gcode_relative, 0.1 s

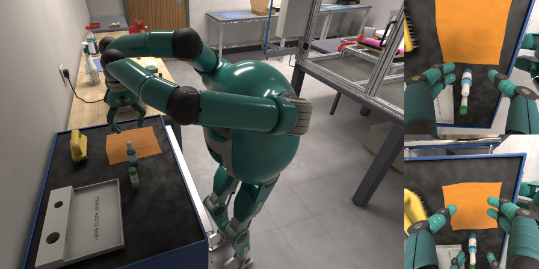R 394 -278 133, 0 0 -100, -98 21 0, 53, tips 0 -35 145, 12 35 146, -12 35 146. L 421 -133 134, 0 0 -100, -98 20 0, 58, tips 0 38 145, 12 -37 146, -12 -37 146. Base. Camera 564 608 619, -42 -69 -60, -85 52 -1

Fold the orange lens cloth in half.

T1 G91 G1 X0.0 Y-0.1 Z-9.8 A0.0 B0.0 C0.0 S55.2
T2 G91 G1 X0.1 Y0.0 Z-10.1 A0.0 B0.0 C0.0 S50.1
